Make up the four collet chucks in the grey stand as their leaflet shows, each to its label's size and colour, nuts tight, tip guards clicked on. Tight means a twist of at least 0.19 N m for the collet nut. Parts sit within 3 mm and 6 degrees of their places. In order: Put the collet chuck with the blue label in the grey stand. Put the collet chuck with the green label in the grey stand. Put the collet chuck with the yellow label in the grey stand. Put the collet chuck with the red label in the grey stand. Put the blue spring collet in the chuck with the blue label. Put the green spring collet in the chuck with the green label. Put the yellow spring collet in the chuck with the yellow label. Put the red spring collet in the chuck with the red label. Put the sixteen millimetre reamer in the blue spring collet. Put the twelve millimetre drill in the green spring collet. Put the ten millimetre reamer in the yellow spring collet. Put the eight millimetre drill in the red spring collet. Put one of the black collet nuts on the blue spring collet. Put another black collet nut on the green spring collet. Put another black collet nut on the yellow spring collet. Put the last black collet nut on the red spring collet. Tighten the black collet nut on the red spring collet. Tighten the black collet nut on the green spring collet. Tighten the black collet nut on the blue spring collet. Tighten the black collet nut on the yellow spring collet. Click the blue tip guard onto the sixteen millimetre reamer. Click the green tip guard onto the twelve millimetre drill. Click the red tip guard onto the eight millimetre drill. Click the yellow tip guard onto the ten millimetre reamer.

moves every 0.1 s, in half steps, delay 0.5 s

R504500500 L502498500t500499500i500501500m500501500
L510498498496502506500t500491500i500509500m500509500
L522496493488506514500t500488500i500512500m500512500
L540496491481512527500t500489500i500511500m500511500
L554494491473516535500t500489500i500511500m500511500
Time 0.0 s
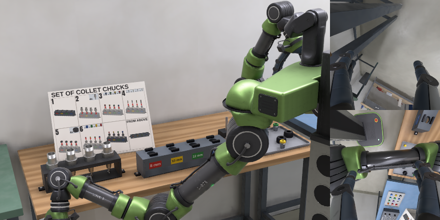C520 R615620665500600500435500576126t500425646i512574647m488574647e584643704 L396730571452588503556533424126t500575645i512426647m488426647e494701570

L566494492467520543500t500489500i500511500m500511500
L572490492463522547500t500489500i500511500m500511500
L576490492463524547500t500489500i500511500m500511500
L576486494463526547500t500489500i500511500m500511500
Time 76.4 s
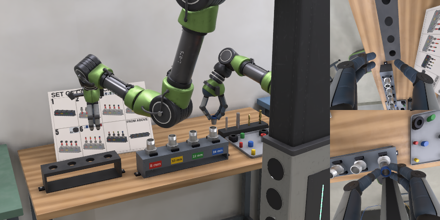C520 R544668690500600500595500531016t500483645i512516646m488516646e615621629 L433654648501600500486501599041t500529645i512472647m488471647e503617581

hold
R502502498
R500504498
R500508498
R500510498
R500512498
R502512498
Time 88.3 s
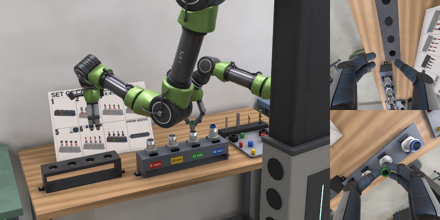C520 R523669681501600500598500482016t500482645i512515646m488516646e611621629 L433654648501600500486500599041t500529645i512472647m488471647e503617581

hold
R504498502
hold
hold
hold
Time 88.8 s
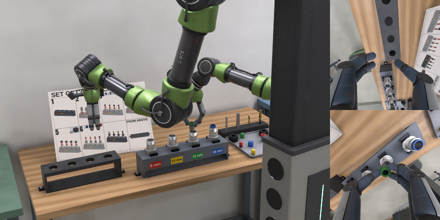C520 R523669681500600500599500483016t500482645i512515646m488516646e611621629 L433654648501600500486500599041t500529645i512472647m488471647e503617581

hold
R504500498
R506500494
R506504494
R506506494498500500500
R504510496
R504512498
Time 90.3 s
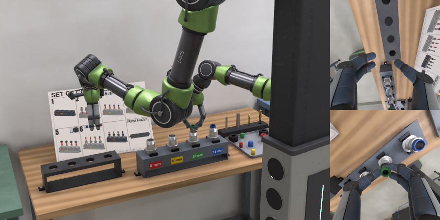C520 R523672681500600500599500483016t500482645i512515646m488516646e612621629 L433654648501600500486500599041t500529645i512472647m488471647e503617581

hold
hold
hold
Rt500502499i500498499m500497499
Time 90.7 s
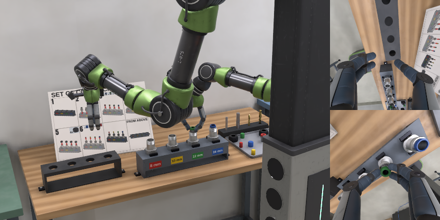C520 R523675681500600499599500483016t500482645i512515646m488516646e612621628 L433654648501600500486500599041t500529645i512472647m488471647e503617581

Rt500501500i500499500m500499500
Rt500499500i500502500m500502500
Rt500497500i500503500m500503500
Rt500496500i500504500m500504500
Rt500493500i500508500m500508500
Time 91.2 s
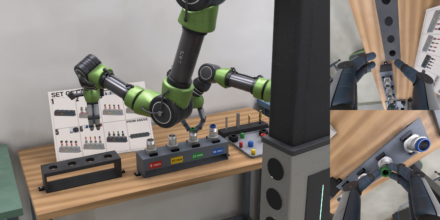C520 R523675681500600500599500483016t500482645i512515646m488516646e612621628 L433654648501600500486500599041t500529645i512472647m488471647e503617581

Rt500495500
hold
Ri500503500
Rt500499500
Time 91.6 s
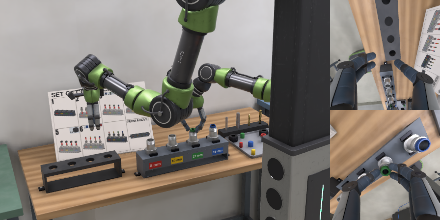C520 R523675681500600500599500483020t500480645i512517646m488518646e612621628 L433654648501600500486500599041t500529645i512472647m488471647e503617581

R502498500
R502496500
R504484500
R508466500500498500500
R526454505500494500500
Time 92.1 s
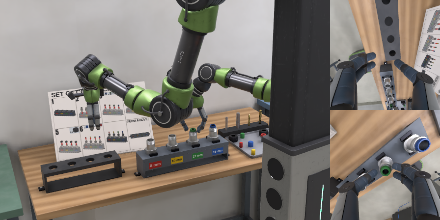C520 R523675681500600500599500483034t500474645i512525646m488525647e612621628 L433654648501600500486500599041t500529645i512472647m488471647e503617581

R558454512500492500500
R593466522500490500500
R619480529500490500500
R633492533500490500500
R641502534500490500500
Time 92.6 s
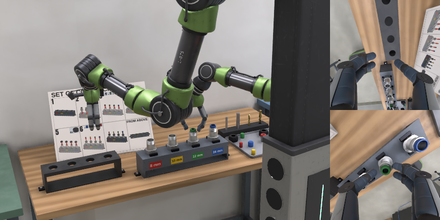C520 R524673681500600500599500483035t500474645i512525646m488525647e612621628 L433654648501600500486500599041t500529645i512472647m488471647e503617581

R643510534
R641516534500494498500
R639520534502494498500
R639524534502494498500
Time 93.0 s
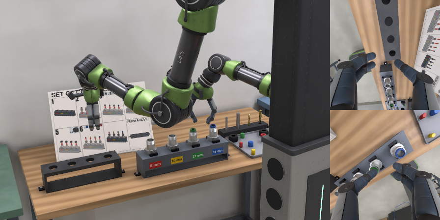C520 R535667684500600500599500488035t500474645i512525646m488525647e617621625 L433654648501600500486500599041t500529645i512472647m488471647e503617581

R639528534502494498500
R639532534500494498500
R639536534500494498500
R637540534500494498500
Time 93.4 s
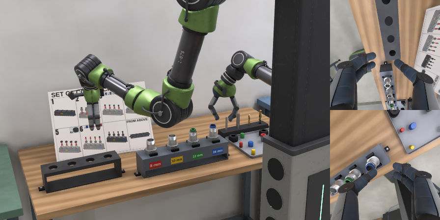C520 R558668690499600499600501493035t500474645i512525646m488525647e624621618 L433654648501600500486500599041t500529645i512472647m488471647e503617581

R635544534500494498500
R633552535500492498500
R627562531500490498500
R617576529500488498500
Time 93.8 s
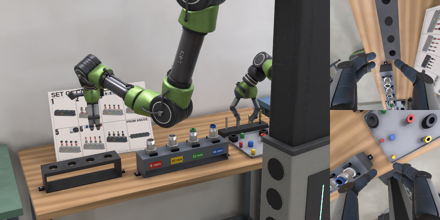C520 R580672696499600500600501496035t500474645i512525646m488525647e624621613 L433654648501600500486500599041t500529645i512472647m488471647e503617581

R595584524500490498500
R564584516500492498500
R534568507500494498500
R514542502
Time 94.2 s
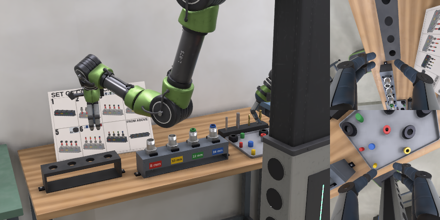C520 R601679702499600500600501500035t500474645i512525646m488525647e621621615 L433654648501600500486500599041t500529645i512472647m488471647e503617581

hold
hold
hold
hold
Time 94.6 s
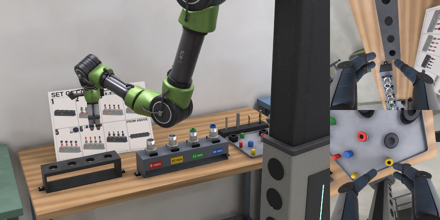C520 R617692706499600500600501505035t500474645i512525646m488525647e621621624 L433654648501600500486500599041t500529645i512472647m488471647e503617581

hold
R500512498t500502500i500498500m500498500
R500522500502500498500
R500530500
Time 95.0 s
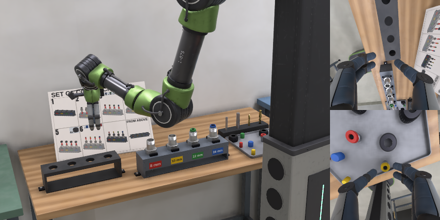C520 R619698707499600500600501507035t500474645i512525646m488525647e622621626 L433654648501600500486501599041t500529645i512472647m488471647e503617581

R500528498t500502500i500498500m500498500
R500520498t500499500i500501500m500499500
Rt500500501i500500501m500501500
Rm500501500
hold
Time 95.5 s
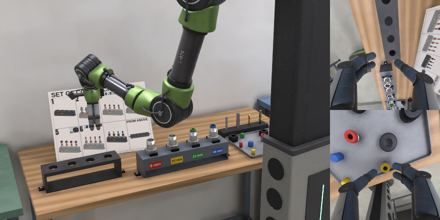C520 R619699707500600500600500507032t500475645i512524646m488524647e622621626 L433654648501600500486501599041t500529645i512472647m488471647e503617581

hold
hold
hold
hold
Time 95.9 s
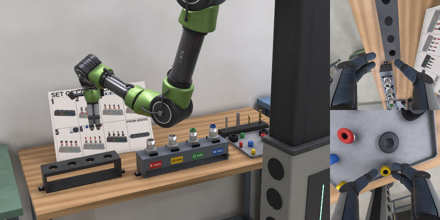C520 R619703707500600501600500507031t500475645i512524646m488523647e622621627 L433654648501600500486501599041t500529645i512472647m488471647e503617581

Ri500500499
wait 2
Rt500506500i500495500m500495500
Ri500496500
Rt500506499i500496500m500495500
Rt500506499i500495500m500495500
Rt500506500m500495500
Rt500499500i500496500m500495500
Rt500501499i500499499m500498499
Rt500505498i500498499m500497499
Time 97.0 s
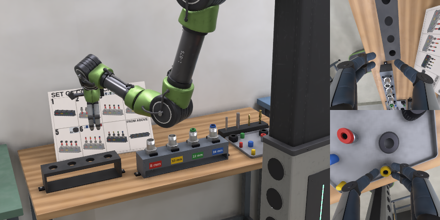C520 R619703707500600501600500507024t500480646i512520646m488521647e622621627 L433654648501600500486501599041t500529645i512472647m488471647e503617581

Rt500509497i500497499m500496498
hold
Ri500496499m500495498
Rt500506498
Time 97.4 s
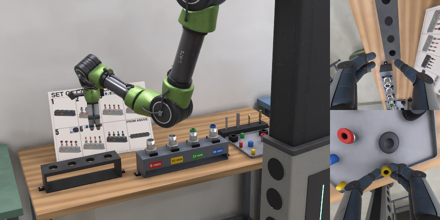C520 R619703707500600501600500507017t500483646i512517647m488517647e622621627 L433654648501600500486501599041t500529645i512472647m488471647e503617581

R500494498m500494498
R498470498
R492442494
R470414489
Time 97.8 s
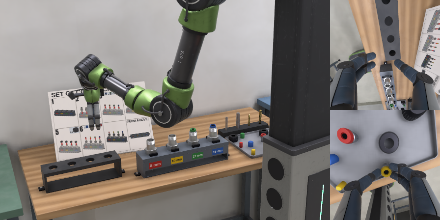C520 R619703707500600501600500507016t500484645i512517646m488517647e622621627 L433654648501600500486501599041t500529645i512472647m488471647e503617581

R443402479
R413404472
R395414467
R381426463
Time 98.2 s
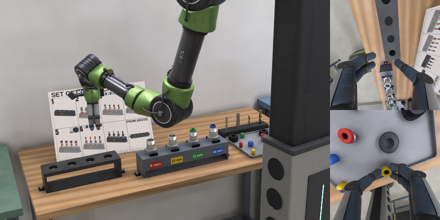C520 R619702707500600501600500507016t500484645i512517646m488517647e622621626 L433654648501600500486501599041t500529645i512472647m488471647e503617581

R377436461
R373444459
R371448461
R369454459
